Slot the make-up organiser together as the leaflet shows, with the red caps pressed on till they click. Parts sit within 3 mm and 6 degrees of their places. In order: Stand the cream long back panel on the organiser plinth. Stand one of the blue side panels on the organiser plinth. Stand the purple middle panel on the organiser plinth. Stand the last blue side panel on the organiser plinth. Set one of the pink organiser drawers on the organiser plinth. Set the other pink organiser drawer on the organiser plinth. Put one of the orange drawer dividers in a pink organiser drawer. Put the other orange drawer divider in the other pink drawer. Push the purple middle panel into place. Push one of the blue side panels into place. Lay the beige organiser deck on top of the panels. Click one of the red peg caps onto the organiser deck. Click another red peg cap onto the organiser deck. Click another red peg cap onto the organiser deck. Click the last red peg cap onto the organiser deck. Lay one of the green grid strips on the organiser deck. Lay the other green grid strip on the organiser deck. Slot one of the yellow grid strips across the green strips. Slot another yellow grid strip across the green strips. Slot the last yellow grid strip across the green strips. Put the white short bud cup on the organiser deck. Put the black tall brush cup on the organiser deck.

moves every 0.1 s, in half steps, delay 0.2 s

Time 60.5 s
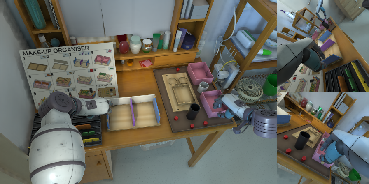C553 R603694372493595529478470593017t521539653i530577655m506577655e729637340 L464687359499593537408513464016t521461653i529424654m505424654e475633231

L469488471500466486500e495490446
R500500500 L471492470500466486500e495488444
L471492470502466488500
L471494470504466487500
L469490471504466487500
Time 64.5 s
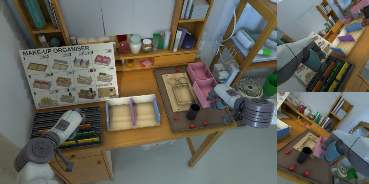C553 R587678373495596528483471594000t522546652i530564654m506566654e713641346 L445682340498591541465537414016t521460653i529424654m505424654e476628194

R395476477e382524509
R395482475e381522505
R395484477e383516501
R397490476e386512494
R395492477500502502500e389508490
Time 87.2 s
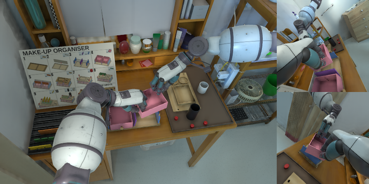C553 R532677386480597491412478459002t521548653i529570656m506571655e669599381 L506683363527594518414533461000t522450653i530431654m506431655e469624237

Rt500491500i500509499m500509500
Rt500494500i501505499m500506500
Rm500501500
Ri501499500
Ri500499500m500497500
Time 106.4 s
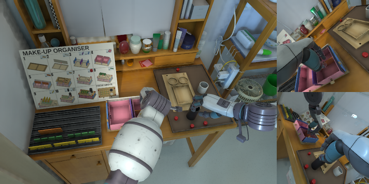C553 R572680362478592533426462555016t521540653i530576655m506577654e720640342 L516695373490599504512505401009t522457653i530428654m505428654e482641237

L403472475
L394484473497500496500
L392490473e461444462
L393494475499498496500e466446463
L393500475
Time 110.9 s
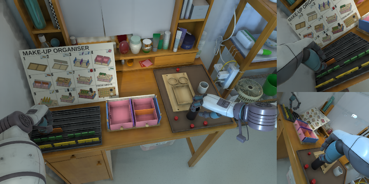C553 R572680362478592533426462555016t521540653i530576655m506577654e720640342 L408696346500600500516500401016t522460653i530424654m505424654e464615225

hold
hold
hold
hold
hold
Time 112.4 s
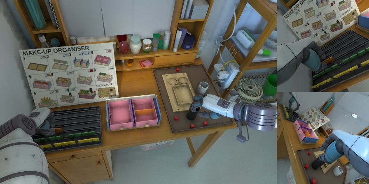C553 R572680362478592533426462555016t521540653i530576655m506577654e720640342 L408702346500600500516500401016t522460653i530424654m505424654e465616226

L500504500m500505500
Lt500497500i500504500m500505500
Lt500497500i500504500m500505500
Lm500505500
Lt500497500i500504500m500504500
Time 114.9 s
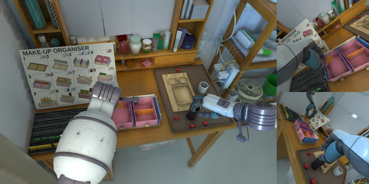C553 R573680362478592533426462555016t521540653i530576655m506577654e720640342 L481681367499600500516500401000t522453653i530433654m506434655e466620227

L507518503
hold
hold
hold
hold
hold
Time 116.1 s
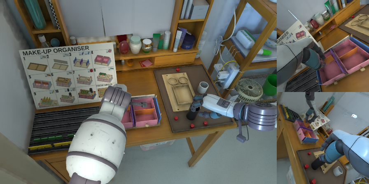C553 R572680362478592533426462555016t521540653i530576655m506577654e720640342 L486688369496600503509503400000t521453653i530433654m505434655e469624229

hold
L500506500
L500508500
L500508500500500498500
L500506500
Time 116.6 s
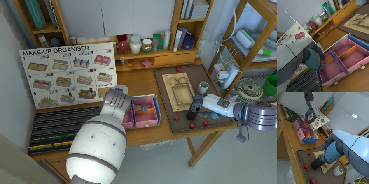C553 R572680362478592533426462555016t521540653i530576655m506577654e720640342 L486689369494600504507504400000t521453653i530433654m506434655e469624228

L498504500501500496500
L498506500501500494500
L496506501
L500508500
L500506500
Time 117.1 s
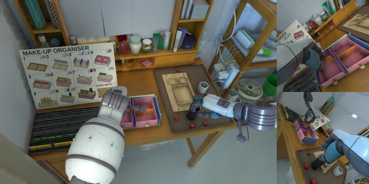C553 R572680362478592533426462555016t521540653i530576655m506577654e720640342 L486691369498600504507504400000t521453653i530433654m506434655e469624228

hold
hold
hold
L500510500
L500520500
L500528498
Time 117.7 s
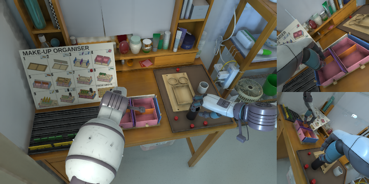C553 R572680362478592533426462555016t521540653i530576655m506577654e720640342 L486692369498600504507505400000t521453653i530433654m506434655e469625228

L500528500
L500530500
L500528500
L500522498
L500514500t499491497i500506498m501505498
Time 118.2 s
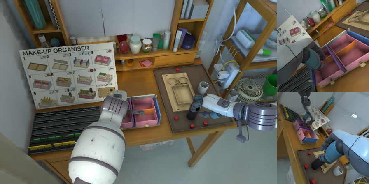C553 R572680362478592533426462555016t521540653i530576655m506577654e720640342 L486699369498600504507504400000t521453653i530433654m506434655e471627229

Lt500497499i500502499m500502499
Lt500501500i500499500m500499500
L500502498
Li500499500m500499500
L500496500t500501500i500499500m500499500
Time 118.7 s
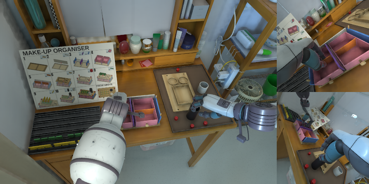C553 R573680362478592533426462555016t521540653i530576655m506577654e720640342 L486701368498600504507504400002t521455653i530431654m506433655e472629229

L502492500t500503500i500497500m500497500
L500476498t500506500i500494500m500493500
L500462500500502500500t500502500i500498500m500496500
L504460501500510500500t500503500i500496500m500495500
L510468500500518498500t501505500i500494500m500494500
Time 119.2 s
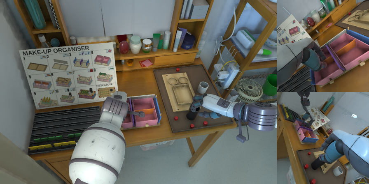C553 R572680362478592533426462555016t521540653i530576655m506577654e720640342 L486698368498600505507505400010t521459653i530427654m506428655e471628228

L511478502498528498500t500509500i500491500m500490500
L509486503498534500500t500510500i500490500m500489500
L509492503498536500500t500506500
L509496503498538498500
L509494503498538498500m500499500
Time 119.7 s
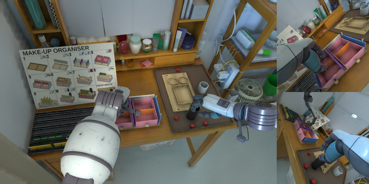C553 R572680362478592533426462555016t521540653i530576655m506577654e720640342 L489691369498600504484504401031t521468653i530417654m506417655e467622230

L509494503498538498500
L511494504498538500500
L511496502498538500500
L511496504498536498500
L511496504498536498500e503498534
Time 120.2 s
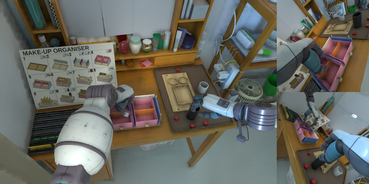C553 R572680362478592533426462555016t521540653i530576655m506577654e720640342 L491690369500600503451503413034t521469653i530415654m506414655e466619235

L511496504498538500500
L511494502498538500500
L512496502498538500500
L511496502498536500500
L511498504496536503500
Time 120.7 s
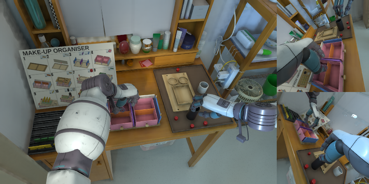C553 R572680362478592533426462555016t521540653i530576655m506577654e720640342 L494689370501600502424502435034t521469653i530415654m506414655e468619243

L513498504496538503500
L513498504498538502500
L511500504498536500500
L511502502496534501500
L511502502496530503500
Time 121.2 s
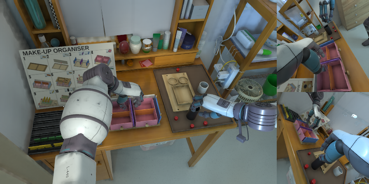C553 R572680362478592533426462555016t521540653i530576655m506577654e720640342 L497688371500600502406501465034t521469653i530415654m506414655e471620254

L509502503498522502500
L506506501498512502500
L504506499498506500500
L502502502500502500500
hold
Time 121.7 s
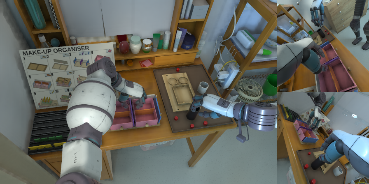C553 R572680362478592533426462555016t521540653i530576655m506577654e720640342 L500689371499600500401499485034t521469653i530415654m506414655e473620262

hold
hold
L498514498
L495526497500502498500e502502502
L497530496
L496524501t500498500m500502499
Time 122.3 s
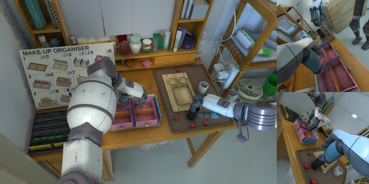C553 R572680362478592533426462555016t521540653i530576655m506577654e720640342 L500690371499600500401500485034t521469653i530415654m506414655e474621262

L500516500t500495500i500503500m500506499
L500508500m500505500
Lt500496500i500503500m500504500
Lt500497500i500503500m500504500
Lt500497500i500503500m500505500
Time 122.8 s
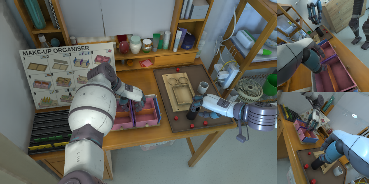C553 R572680362478592533426462555016t521540653i530576655m506577654e720640342 L499695371501600500401501486026t521465653i530417654m506419654e475622263

Lt500496500i500503500
Lt500496500i500504500m500504500
Lt500496500m500505500
Lt500496500i500504500
Lt500496500i500504500m500505500
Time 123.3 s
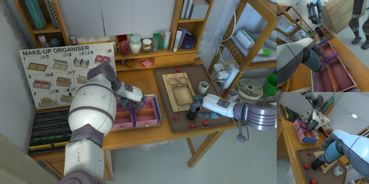C553 R572680362478592533426462555016t521540653i530576655m506577654e720640342 L499695371500600500401500486017t522460653i530421654m506425654e475622263

Lt500496500i500504500m500505500
Lt500496500i500504500m500505500
Lt500498500i500504500m500502500
L500498500t500501500i500504500m500499500
L500496500i500504500
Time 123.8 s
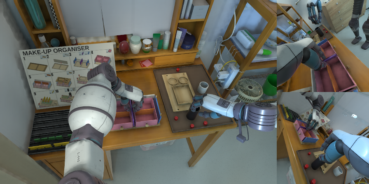C553 R572680362478592533426462555016t521540653i530576655m506577654e720640342 L499695371500600500401500486006t522456653i530427654m506432655e475622263

L500496500i500504500
Li500505500
Lt500497499i500501499m500501499
Lt500493498i500502499m500502499
Lt501489497i500503498m500503499
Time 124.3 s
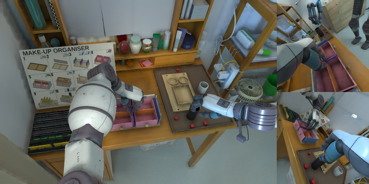C553 R572680362478592533426462555016t521540653i530576655m506577654e720640342 L499695371500600500401500486005t522457654i530433655m506431655e475622263

Li499505498m500503499
hold
Li499506498m501503499
Li500506498
hold
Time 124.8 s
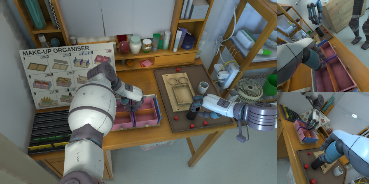C553 R572680362478592533426462555016t521540653i530576655m506577654e720640342 L499695371500600500401500486001t522454653i529432654m506432654e475622263

hold
L502500500
L504500499
L506500501
L506500501
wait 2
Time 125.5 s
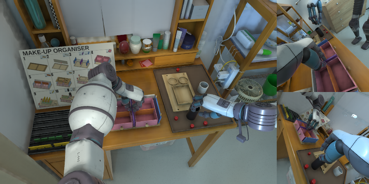C553 R572680362478592533426462555016t521540653i530576655m506577654e720640342 L500695371500600500401500486001t522454653i530433654m506432654e475622263

hold
Lt500496499i500503499m500502499
L500498500t500501500i500501500m500501500
Li500499500m500499500
L498498500i500499500
L498496498t500500499i500498500m500498500
L498494498t500499500i500501500m500500499
L502482500t500503500i500497500m500496500
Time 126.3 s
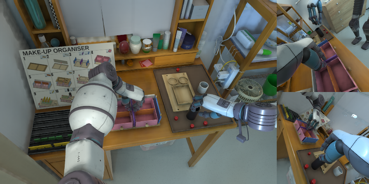C553 R572680362478592533426462555016t521540653i530576655m506577654e720640342 L500694371500600500401500486004t521456653i530431654m506431654e475622263

L511470502t500507500i500492500m500492500
L537466506t500510500i500488500m500488500
L567474511t500510500i500488500m500489500
L587484514
L591488514t500503500e511506518
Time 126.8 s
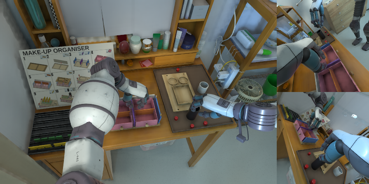C553 R572680362478592533426462555016t521540653i530576655m506577654e720640342 L508688372500600500401500486024t521464653i530420654m506420654e474621263

L583494511500500500500
L569498511
L550506506
L531508505
L514506502
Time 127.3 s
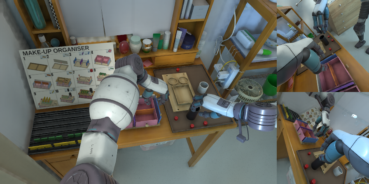C553 R573680362478592533426462555016t521540653i530576655m506577654e720640342 L526686375500600500401500486030t521467653i530417654m506417654e477623267

hold
hold
L500500500
hold
hold
L504516499500498502500
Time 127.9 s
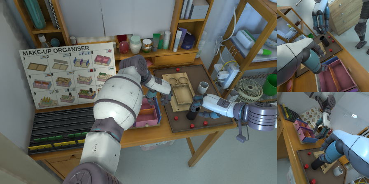C553 R572680362478592533426462555016t521540653i530576655m506577654e720640342 L529687375500600500401500486031t521468653i530417654m506417654e479624268

L508530501499498504500
L506536499
L502528502500500502500t500499500i500501500m500501500
L500518500t500495500i500504500m500504500
L500508500
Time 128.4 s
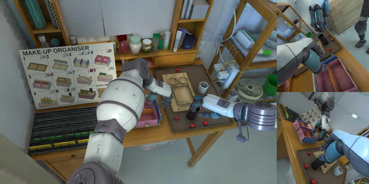C553 R573680362478592533426462555016t521540653i530576655m506577654e720640342 L530693375498600499401498485031t521468653i530417654m506417654e480626269

L500502500i500504500m500504500
Lt500497500i500504500m500504500
Li500504500m500504500
Lt500497500i500504500m500504500
L496500501t500497500i500504500m500504500
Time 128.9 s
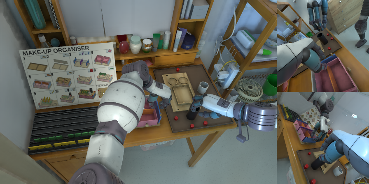C553 R572680362478592533426462555016t521540653i530576655m506577654e720640342 L530695375498600500401498485019t522462653i530422654m506422654e481627268

L494500499i500504500m500504500
L494500499t500497500i500504500m500504500
L494500499t500497500i500505500m500504500
Lt500497500i500505500m500504500
Lt499497500i500505500m500504500
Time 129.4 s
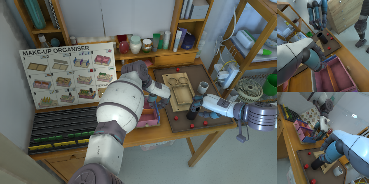C553 R572680362478592533426462555016t521540653i530576655m506577654e720640342 L529695375498600500401498485008t522458653i530429655m506429654e480627268

Lt499497500i500505500m500505500
Lt499500500i500501500m499500500
Lt500496499i500502499
Lt501492498i500504498m500500499
Lt501491497i500505497m500502498
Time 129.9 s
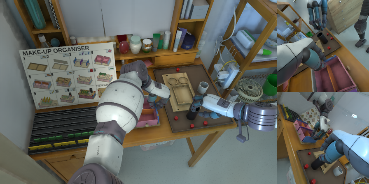C553 R572680362478592533426462555016t521540653i530576655m506577654e720640342 L529695375498600500401498485004t521457653i530433655m506432655e480627268

L502500500
L506500501t501492498i499507498m500503499
L506500501
L506500501
hold
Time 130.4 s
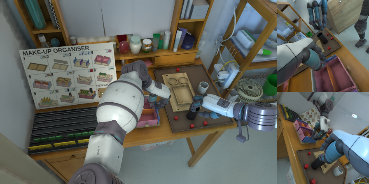C553 R572680362478592533426462555016t521540653i530576655m506577654e720640342 L530695375498600500401498485002t522455653i530433654m505432654e480627268

hold
hold
Re500510490
Re501528469
Re500544451
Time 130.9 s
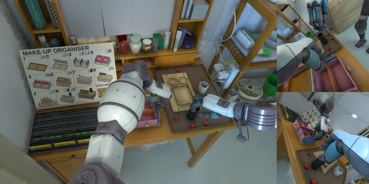C553 R572680362478592533426462555016t521540653i530576655m506577654e720640342 L530695375498600500401498485002t521455653i529434655m505433654e481627268

Re499548443
Re497548442
Re494546440
Re492546437
Re487546435
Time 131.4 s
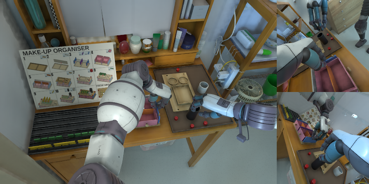C553 R572680362478592533426463555016t521540653i530576655m506577654e720650331 L530695375498600500401498485001t521455653i529434655m505433654e480627268

R500500500e485546434
Re481546432
Re479542431
Re474542429
Re472540428
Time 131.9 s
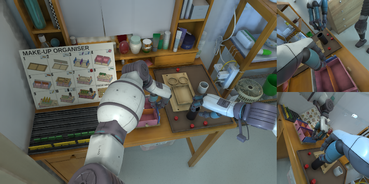C553 R573680362478592532426463555016t521540653i530576655m506577654e717662314 L530695375498600500401498485001t521455653i529434655m505433654e480627268

Re467538424
Re472528440
hold
hold
R500500500502500500500
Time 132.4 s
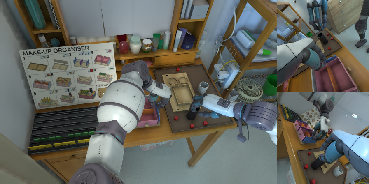C553 R573680362478592533426463555016t521540653i530576655m506577654e710672296 L530695375498600500401498485001t521455653i529434655m505433654e481627268

hold
hold
R497502517498494498500t500497500i500502500m500502500 L500500500
R496504537493486495500t500494500i500506500m500506500 L502500500t501493498i500505498m500501500
R493506560491478493500t500491500i500509500m500509500 L502500502t500498499i500502499
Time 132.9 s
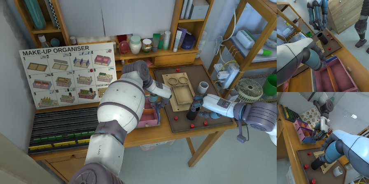C553 R572680362478592533425462555016t521540653i530576655m506577654e710672295 L530695375498600500401498485001t521455653i529434655m505433654e481627268

R494510576489472492500t500489500i500511500m500511500 L500500502t500501500i500499500m500499500
R493510584486468490500t500488500i500511500m500511500
R494510586486466488500t500488500i500511500m500511500 L498498500t500501500i500499500m500499500
R492512586488466488500t500488500i500511500m500511500 L498498500t500501500i500499500m500499500
R492514586488466488500t500489500i500511500m500511500 L496494499500498500500t500503500i500497500m500497500
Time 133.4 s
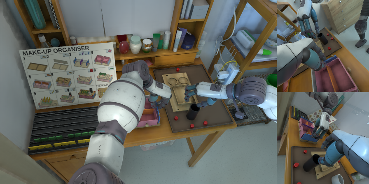C553 R570683378480596520411473538044t521526653i530590655m506591654e713660321 L530694375498600500401498485004t521457653i529432655m505432654e481627268

R491516584488466488500t500489500i500511500m500511500 L489482496502496498500t500506500i500492500m500492500
R491518584490468487500t500489500i500511500m500511500 L476472490502492498500t500506500i500490500m500491500
R491524581492468485500t500488500i500511500m500511500 L448474476505482493500t500503500i500493500e465482447
R490528575493468485500t500488500i500511500m500511500 L419480464507472491500
R490532564494470487500t500488500i500511500m500511500 L402484457510466488500
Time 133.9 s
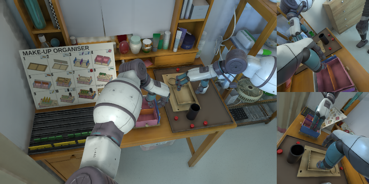C553 R569688400489599506401488510079t521509654i530608655m506608655e706643348 L527690374499600501402499480018t521462653i529424655m505424654e478626266

R490534552496472488500t501489500i500511500m500511500 L400486455510464488500
R495534531498480490500t501489499i500510500m500511500 L400488455510464488500
R498526514499488492500i500504500m500508500 L402488457513466490500e472474401
R501514506499494496500i500504499 L404490457513466492500e474470403
L404490455513466494500e481470406
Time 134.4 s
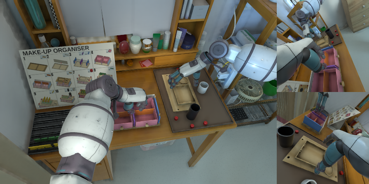C553 R567696413498600500401498486115t522490653i530626655m506625655e688637359 L502686364507599510413511451020t521462653i529422655m505422654e468621241

L404492455513466494500e485472409
L402490457515466493500e488468415
L404494455513466494500
R500502500 L406494456514466496500
L406492456514464498500
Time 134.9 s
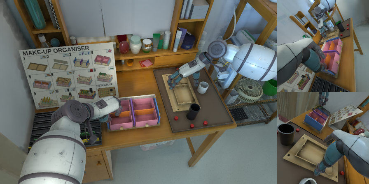C553 R567698413499600500401499485119t522488652i530628654m506628655e686637359 L476683353508597524434523429020t521462653i529422655m505422654e463613217

L408494456514466498500
L412494459514468500500e501470441
L423496464512472500500e501474453
L441496475510478500500e502484465
L463498484506486501500
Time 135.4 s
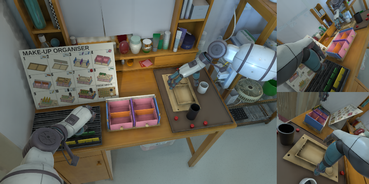C553 R567698413499600500401499485119t522488652i530628654m506628655e687637359 L451681342501593537459534416020t521462653i529422655m505422654e463605199

L483500493504492501500
hold
L502502500500500500500
hold
R500502500
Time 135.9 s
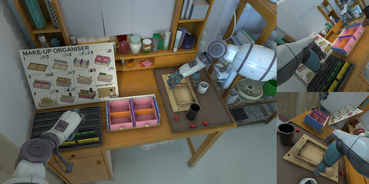C553 R567698413499600500401499485119t522488652i530628654m506628655e687637359 L444680339497591541466538414020t521462653i529422655m505422654e463603194

R500516498500498498500
R499530496
R499538496
R500536498
R502528500
R502518500
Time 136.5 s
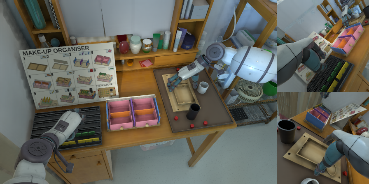C553 R567704412500600500401500484119t522488652i530628654m506628655e684639358 L444681339497591541466538414020t521462653i529422655m505422654e463603194

hold
R500508500
R500508502500498498500
L498500502
hold
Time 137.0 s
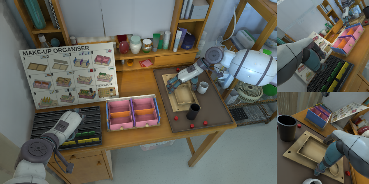C553 R567706412499600500401499484119t522488652i530628654m506628654e684640357 L444680339497591541466538414020t521462653i529422655m505422654e463603194

Rm500501500
R500506500t500504501i500496501m500498500
R500502500t500507501i500492501m500494500
R500498500
R500496500t500506500i500495500m500494501
Rt500505500i500496500m500494501
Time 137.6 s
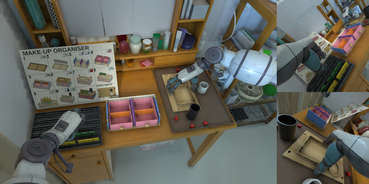C553 R567706412499600500401499483111t522492653i530622655m506626654e684640357 L444681339497591541466538414020t521462653i529422655m505422654e463603194

Rt499504500i500496500m500494501
Rt500505500i500496500m500495500
Rt500505500i500496500m500496500
Ri500501500m500496500
Rt500499500m500495500
hold
